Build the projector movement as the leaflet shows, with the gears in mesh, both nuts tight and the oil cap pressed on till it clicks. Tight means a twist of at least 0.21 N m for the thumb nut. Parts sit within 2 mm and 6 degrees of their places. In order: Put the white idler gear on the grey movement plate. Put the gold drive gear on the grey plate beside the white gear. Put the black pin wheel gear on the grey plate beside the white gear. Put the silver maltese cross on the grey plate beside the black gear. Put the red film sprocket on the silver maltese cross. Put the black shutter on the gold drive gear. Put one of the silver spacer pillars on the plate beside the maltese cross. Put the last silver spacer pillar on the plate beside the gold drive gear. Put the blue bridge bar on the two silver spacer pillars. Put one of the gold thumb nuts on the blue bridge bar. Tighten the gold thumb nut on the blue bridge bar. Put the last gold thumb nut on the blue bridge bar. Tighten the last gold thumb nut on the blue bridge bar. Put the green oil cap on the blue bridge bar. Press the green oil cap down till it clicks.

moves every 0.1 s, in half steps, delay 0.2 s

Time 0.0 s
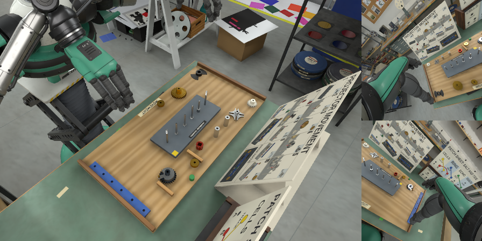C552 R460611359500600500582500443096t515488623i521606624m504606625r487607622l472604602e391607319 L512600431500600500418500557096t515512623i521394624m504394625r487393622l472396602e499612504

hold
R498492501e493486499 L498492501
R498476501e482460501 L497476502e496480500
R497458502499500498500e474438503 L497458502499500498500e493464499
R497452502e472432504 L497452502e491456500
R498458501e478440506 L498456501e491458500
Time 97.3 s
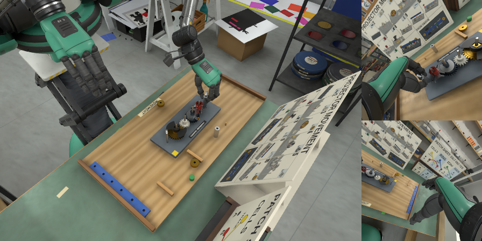C552 R450599362500600500571500429096t515488623i521606624m504606625r487607622l472604602e369589336 L524664404503600497423505564006t515465624i524443626m506445625r490460563l479461558e511592503

L498496501t500501500i500499500m500499500
Lt500502500i500499500m500498500
Lt500503500i499498500m500498500r500500501
Lt500503500i500498500m500498500
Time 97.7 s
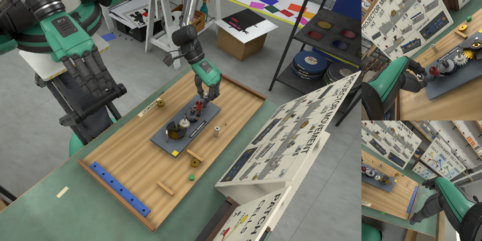C552 R450599362500600499571500429096t515488623i521606624m504606625r487607622l472604602e369589336 L524664404503600497423505564009t515466625i524441626m506443626r490460563l478461558e511592503

Lt500507500i500491499m500489499r500500501l501500501
Lt500505500i500493499m500491499r500500501
Li500495499r500500502
Ll500500501
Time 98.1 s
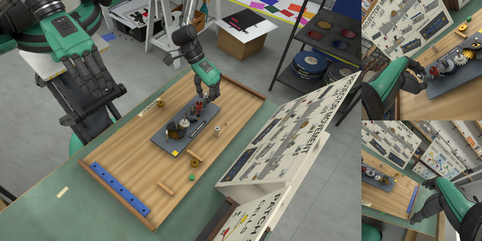C552 R450599362500600499571500429096t515488623i521606624m504606625r487607622l472604602e369589336 L524664404503600497423505564020t515471624i524435626m506437625r490460564l479461558e511592503

L500494500i500501500
L500486500
L500476500
L499468498
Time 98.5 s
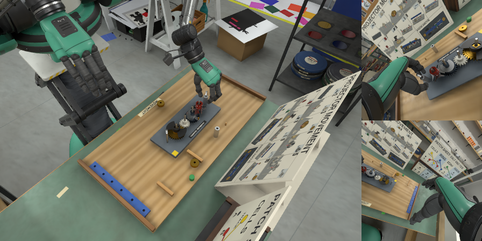C552 R450599362500600499571500429096t515488623i521606624m504606625r487607622l472604602e369589336 L524663404503600497423505564025t515473625i524433625m506433625r490460566l479461559e511592503

L501452489499502498500
L507440476
L513444450500504500500
L519460422501506502500e508474428
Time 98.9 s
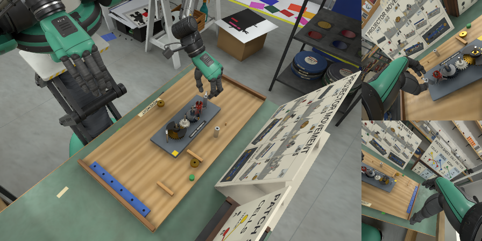C552 R450599362500600499571500429096t515488623i521606624m504606625r487607622l472604602e369589336 L524655403504600496424506564025t515474625i524433625m506433625r490460566l479461560e511591504

L521486405501508502500e507478411
L522508401500508500500
L520530414499508498500
L517538426
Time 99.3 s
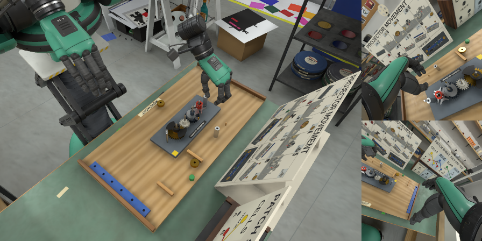C552 R450599362500600499571500429096t515488623i521606624m504606625r487607622l472604602e369589336 L528649386503600497427504568025t515474625i524433625m506433625r490460566l479461560e512586491

L510542453497504500500
L505538475
L504524492
L502510499
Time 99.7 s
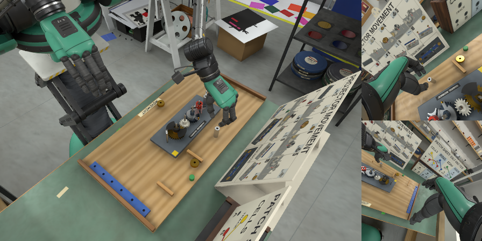C552 R450599362500600499571500429096t515488623i521606624m504606625r487607622l472604602e369589336 L531656373503600497429504571025t515474625i524433625m506433625r490460566l479461560e512589476

hold
hold
hold
hold
hold
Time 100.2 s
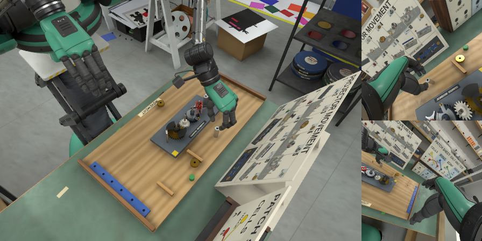C552 R450599362500600499571500429096t515488623i521606624m504606625r487607622l472604602e369589336 L531659372503600496429505571025t515474625i524433625m506433625r490460566l479461560e512591475

L498514501
L498526501502500499500
L500536500e498506488
L502534499
L500528500
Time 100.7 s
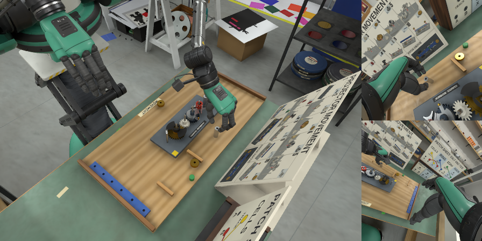C552 R450599362500600499571500429096t515488623i521606624m504606625r487607622l472604602e369589336 L531662373503600497429505571025t515474625i524433625m506433625r490460566l479461560e512592474

L498520501
L498512501
hold
hold
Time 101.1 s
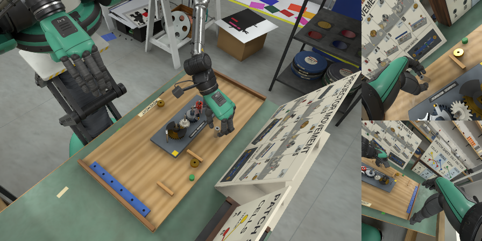C552 R450599362500600499571500429096t515488623i521606624m504606625r487607622l472604602e369589336 L531668372503600497429505571025t515474625i524433625m506433625r490460566l479461560e512594473

hold
Lt500494500i500505500m501505500
hold
Li500505500m500505500
Lt500495500i500505500m500505500
Lt500495500i500505500m500505500
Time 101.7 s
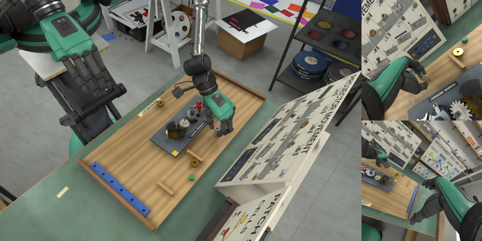C552 R450599362500600499571500429096t515488623i521606624m504606625r487607622l472604602e369589336 L531668372503600497429505571018t515470625i524437625m507436625r490460566l479461560e512594473

Lt500495500i500505500m500505500
Lt500499500i499501500m500501500
Lt500494498i499502499m500502499r500500499l500500499
Lt501490496i499504498m500504497r500500497l500500497
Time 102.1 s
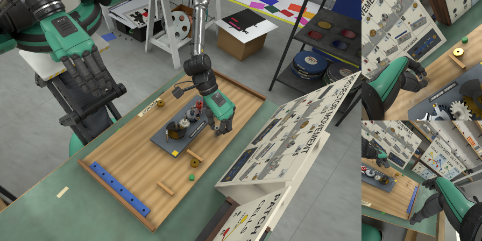C552 R450599362500600499571500429096t515488623i521606624m504606625r487607622l472604602e369589336 L531668372504600497429505571009t515466625i524442626m507441626r490460566l479461560e512594473

Lt501488496i499506498m499505498l501500497
Lm499505497r500500497
L500498500m500506498r500500497l501499498
Lt500490497l501500498
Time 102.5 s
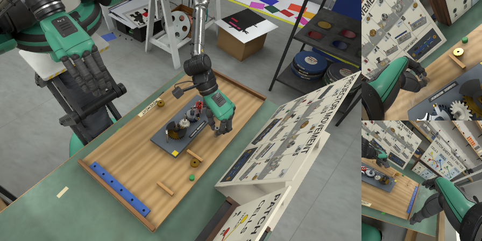C552 R450599362500600499571500429096t515488623i521606624m504606625r487607622l472604602e369589336 L531668372503600497429505571007t516464624i524442625m506441625r490460564l479461557e512594473

Li499506498r500500497l500500498
Lr500500497l500500498
L500494500
L500482500r500499498l500499498
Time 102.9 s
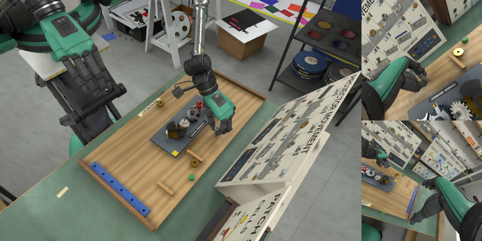C552 R450599362500600499571500429096t515488623i521606624m504606625r487607622l472604602e369589336 L531668372503600497429505571006t516464624i524442625m507441625r491460561l479460555e512594473

L500474500
L498472501
L497472500i498505498r499499499l500499499
L497468500
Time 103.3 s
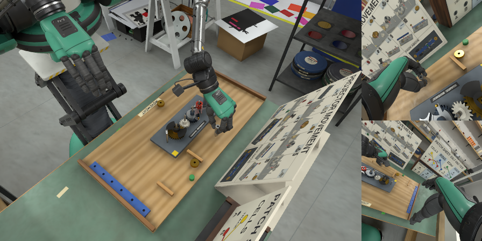C552 R450599362500600499571500429096t515488623i521606624m504606625r487607622l472604602e369589336 L532665372504600497429505571006t516464624i524443625m507441625r491460558l479459552e512593473

L485464497
L464458494r500499499
L439456488e495472491
L418454482e492470478
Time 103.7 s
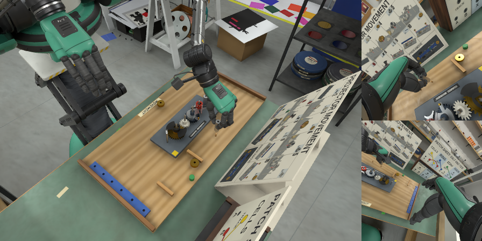C552 R450599362500600499571500429096t515488623i521606624m504606625r487607622l472604602e369589336 L530659372503600497429505571007t516464624i524442625m507442625r490459557l478459552e512590474

L404456478e489472468
L397458476r500499499l500500499e487476462
L398464477e485480460
L404472478e483480457
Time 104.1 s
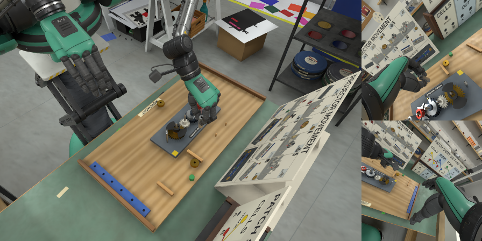C552 R450599362500600500571500429096t515488623i521606624m504606625r487607622l472604602e369589336 L514650369504600496429505571007t516464624i524442625m507442625r490458556l478458551e510585471

L422486481
L446504488
L469512494
hold
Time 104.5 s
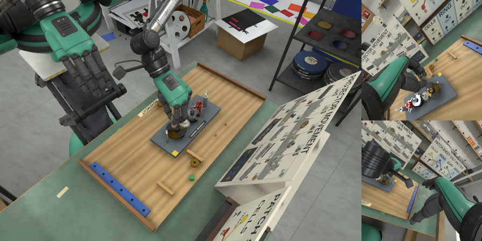C552 R450599362500600499571500429096t515488623i521606624m504606625r487607622l472604602e369589336 L495644364504600497429505571007t516464624i524442625m507442625r490457556l478458551e507581462

hold
hold
Lt499490496
hold
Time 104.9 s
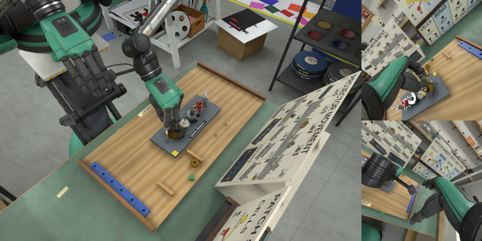C552 R450599362500600499571500429096t515488623i521606624m504606625r487607622l472604602e369589336 L491645363504600497429505571007t516464624i524442625m507442625r490457556l478458551e506581460

hold
hold
L499504498502500499500
L497508497503500497500
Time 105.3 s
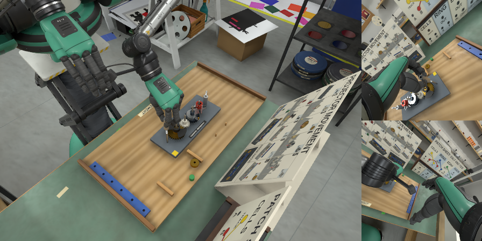C552 R450599362500600499571500429096t515488623i521606624m504606625r487607622l472604602e369589336 L491645363504600497429505571007t515464624i524443625m507442625r490457556l478458551e506582460

L497510497
L500508500
L500508500
L500510500
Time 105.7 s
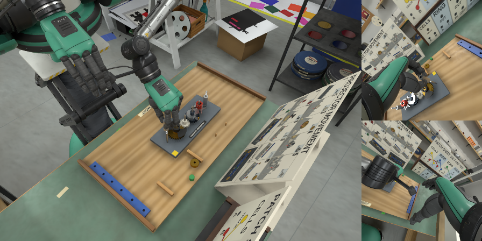C552 R450599362500600499571500429096t515488623i521606624m504606625r487607622l472604602e369589336 L491647363505600498429504571007t515464624i524443625m507442625r490457556l478458551e506582458

L500508500
hold
hold
hold
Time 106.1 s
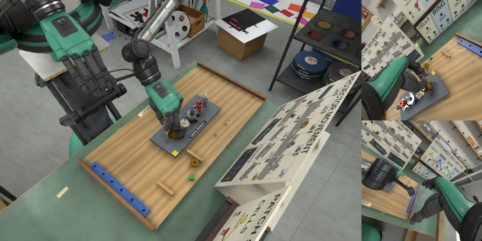C552 R450599362500600499571500429096t515488623i521606624m504606625r487607622l472604602e369589336 L491649363505600498429504571007t515464624i524443625m507442625r490457556l478458551e506583458

L498516501
L498534501
L500544500
L500546500e498512491
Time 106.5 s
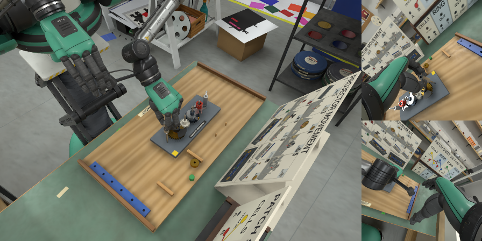C552 R450599362500600499571500429096t515488623i521606624m504606625r487607622l472604602e369589336 L491650363505600498429505571007t515464624i524443625m507442625r490457556l478458551e506584458

L498546501t501490498i500504499m499506497e498514491
L498540501500500500500
L500534503
L501522502t500492498i499504499
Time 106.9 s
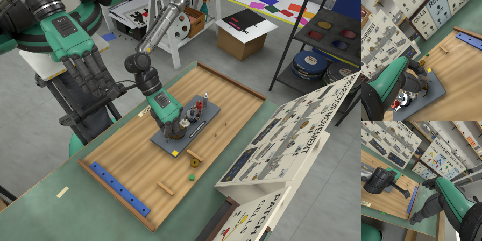C552 R450599362500600499571500429096t515488623i521606624m504606625r487607622l472604602e369589336 L491659363505600498429504571006t514464624i524443625m506442625r490457556l478458551e506587456

L500510500t500494498i499503499m500505497
Lm500505498
Ll500500501
hold
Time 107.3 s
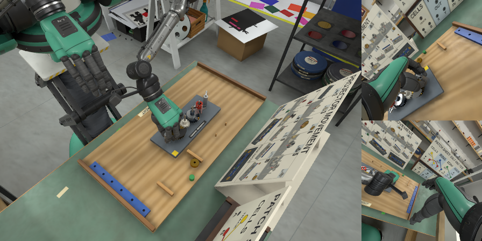C552 R450599362500600499571500429096t515488623i521606624m504606625r487607622l472604602e369589336 L491665363504600498429504571006t515464624i524443625m506442625r490457556l478458551e506590455

Lt500495498i499502499m500504498
Lt500498500i500501500m500501500l500500499
L500498500t500501500i500499500m500499500l500500499
L500496500t500501500i500499500m500499500
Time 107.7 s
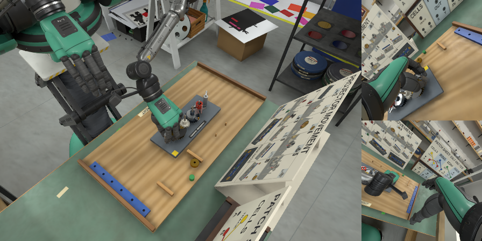C552 R450599362500600499571500429096t515488623i521606624m504606625r487607622l472604602e369589336 L491665363504600498429504571007t515464624i524443625m506441625r490457556l478458551e506590455

Lt500502500i500498500m500498500
L500496500t500502500i500497500m500498500
L500492500t500506500i500494500m500494500r500501502l501500501
L496480498t500507500i500493500m500494500l501501503
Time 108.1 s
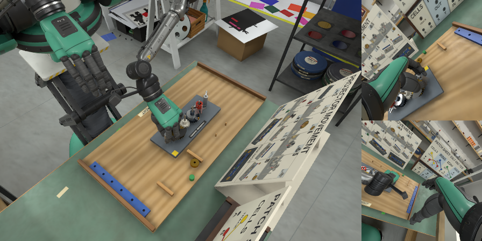C552 R450599362500600499571500429096t515488623i521606624m504606625r487607622l472604602e369589336 L491664363504600498429504571010t514466624i524441625m506440626r490457556l478458550e506590455

L491468492m500496500r500501505l501502506
L484466484t501503500i499497500l500501504
L481474480r500501507
L486486486l500500502
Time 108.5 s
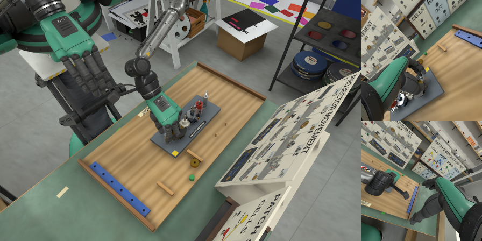C552 R450599362500600499571500429096t515488623i521606624m504606625r487607622l472604602e369589336 L490661363504600498429504571023t514472624i524434625m506433626r490458558l478460553e505589455

Lr500501504
hold
Ll500500502
Lr500500501
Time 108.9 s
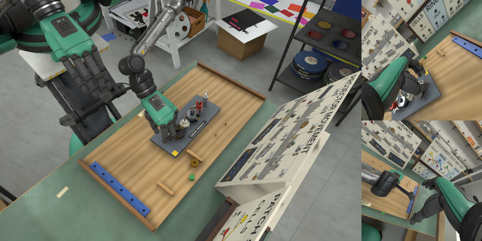C552 R450599362500600500571500429096t515488623i521606624m504606625r487607622l472604602e369589336 L487657360504600499429504571025t515473624i523433625m506433626r490460565l478460557e504587453

Rt517509502i501507497m500503500r500501500
Rt548539497i502520490m500516497r499508497l499502499 Ll501501501
Rt559569479i504529482m500529491r498521491l496506496
Rt538588459i505531476m500538482r497526486l492512490
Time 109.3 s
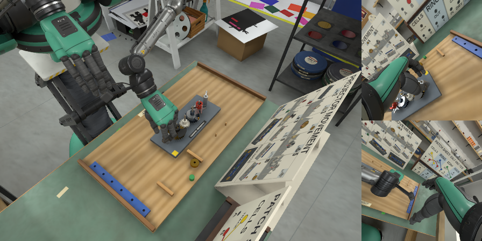C552 R450599362500600499571500429096t518489624i521607624m504607625r487607622l472604602e369589336 L487657360504600498429504571025t515473624i523433625m506433626r490460566l478460559e504587453

Rt499580455m500530481r496527482l491514487
Rt482550469r497517486l492513486
Rt483522487i500503496m501505495r498506495l495507493
Rt492503500i497492508m500493506r500498501
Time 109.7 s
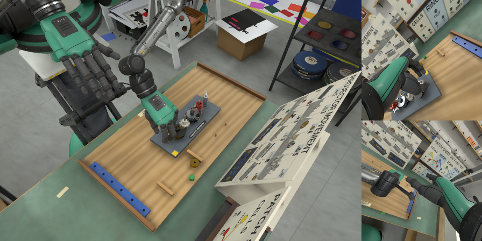C552 R450599362500600499571500429048t578580588i526639603m504647609r484635608l465614596e369589336 L487657360504600498429504571025t515473624i523433625m506433626r490460566l479461559e504588453

Rt495488509i491462524m499455522r501474515l500495504
Rt488473513i491430526m500410507r504428512l505460516
Rt477460508i495422514m502406468r506406476l514427499
Rt468458497i499448502m503440449r506431449l515429468
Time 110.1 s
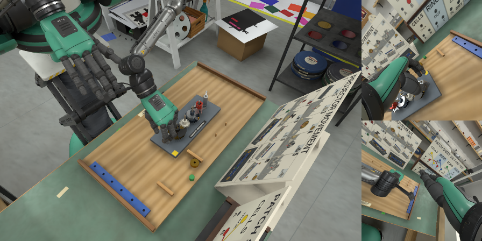C552 R450599362500600499571500429020t559598579i522629612m504638615r483635608l461619590e369589336 L487657360504600498429504571025t515473624i523433625m506433626r490460566l479461559e504588453

Rt476469493i500478497r503471455l505459457
Ri500494498l504491472
Rt494494497i500496499r500499493l504500490
R502502499t498498499r500501496l502500496
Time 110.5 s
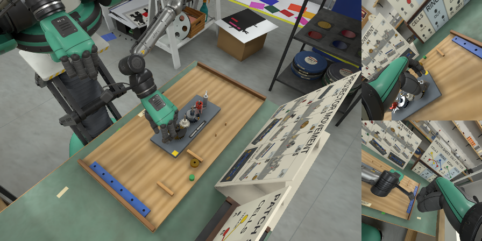C552 R450599362500600499571500429000t529552585i517553626m506544578r490540574l474538571e369589336 L487657360504600498429504571025t515473624i523433625m506433626r490460566l479461559e504588453

R507512486t498498499i500498499r500501497e492500499 L498498501500508500500e500492503
R516526472e483502498 L498496501500516500500
R524542454t498499499i500499500e480508498 L498494501500524500500
R530554442i500498500 L497494503500530500500
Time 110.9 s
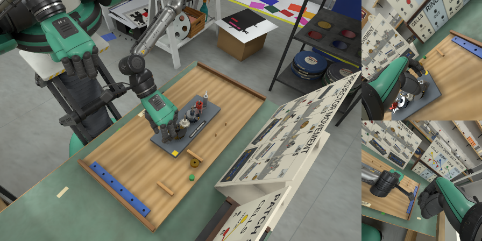C552 R451600361500600499571500429000t523545581i517549625m506544575r490540567l478538560e368589336 L487657360504600498431504572025t515473624i523433625m506433626r490460566l479461559e504587453

R535560432500502500500 L497492503500534500500
R540564429i500499500 L497490503500536500500
R540566429500502497500 L495490504498538501500
R540566429 L497492503500538503500
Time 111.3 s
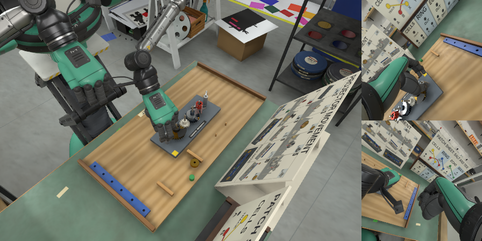C552 R457611349499600500571500429000t521544580i517546624m506544575r490540566l478538560e365593336 L487656360504600498447504585025t515473624i523433625m506433626r490460566l479461559e506586458

R538566427499502498500 L497492503500538503500e507494521
R538566427 L497492503501538502500
R537568428 L498492504501536502500
R537570431 L495492504501536502500
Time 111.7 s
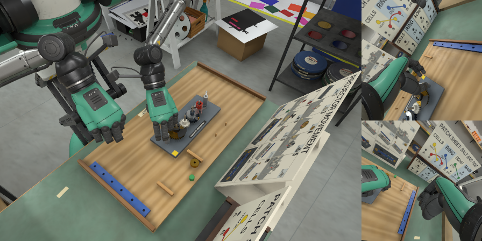C552 R465625334500600500570501428000t521544580i517547624m506544575r490540566l478538560e366599336 L486654360502600497472504596025t515473624i523433625m506433626r490460566l479461559e508586463

R535572432499502498500 L495492504500538503500
R535574435 L497492503500538503500
R533580439 L497492503500534503500
R531582446 L497492503500532500500
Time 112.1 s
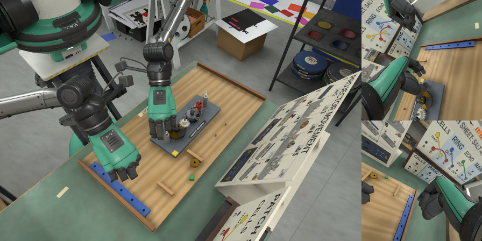C552 R472639319499600500569501428000t521544580i517547624m506544575r490540566l478538560e370604336 L485653361501600497499503600025t515473624i523433625m506433626r490460566l479461559e509586466

R526582456 L497492503500526500500
R519576466499502498500 L498496501500518500500e500502500
R509560480
R504544492 L498498501500504500500
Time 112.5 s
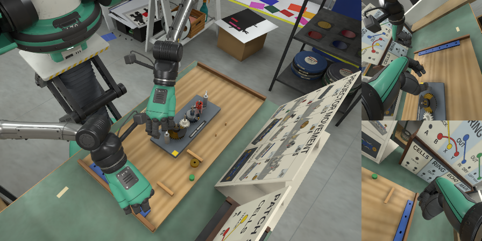C552 R479656308499600500569501428000t521544580i517547624m506544575r490540566l478538560e377610338 L484651361499600497522503598025t515473624i523433625m506433626r490460566l479461559e510589467

R502524499
R501508502499500498500
hold
hold
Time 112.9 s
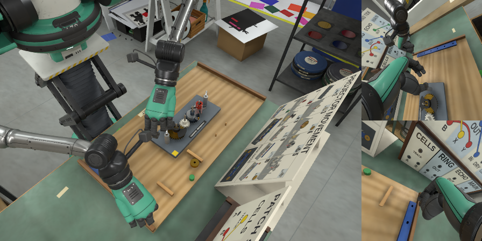C552 R480666305500600500568500427000t521544580i517547624m506544575r490540566l478538560e379613340 L484651362499600497526503597025t515473624i523433625m506433626r490460566l479461559e510589467

hold
L500500500
R500500500
R503510497
R506522495
R507528496
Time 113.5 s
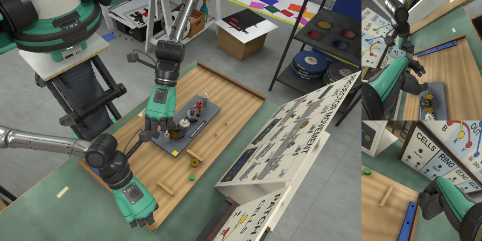C552 R480666305500600500568500427000t521544580i517547624m506544575r490540566l478538560e379613340 L484651362499600497526503597025t515473624i523433625m506433626r490460566l479461559e510589467

R505526496
R503522500
R498514501
R495508504
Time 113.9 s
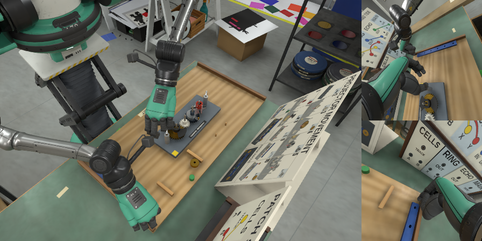C552 R481672304500600500568500427000t521544580i517547624m506544575r490540566l478538560e381615341 L484651361499600497526503597025t515473624i523433625m506433626r490460566l479461559e510589467

R494504505
R496500511
R498498517
R501500523
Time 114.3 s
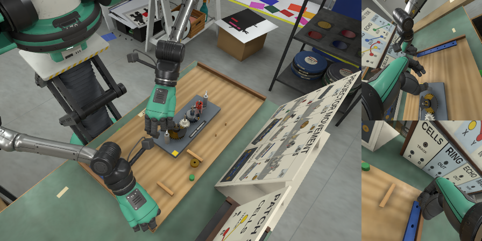C552 R481674305500600500568500427000t521544580i517547624m506544575r490540566l478538560e380616341 L484651361499600497526503597025t515473624i523433625m506433626r490460566l479461559e510589467

R502500527
R503500532
R502500537
R501500538
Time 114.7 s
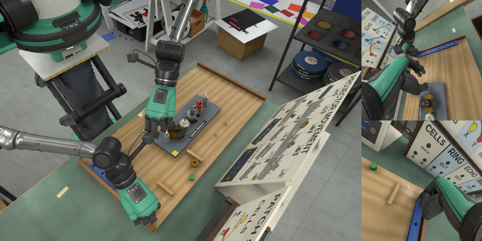C552 R481674309500600500568500427000t521544580i517548625m506544575r490540566l478538560e379616341 L484651361499600497526503597025t515473624i523433625m506433626r490460566l479461559e510589467

R501498538
R499498537
R501500536
R499500537
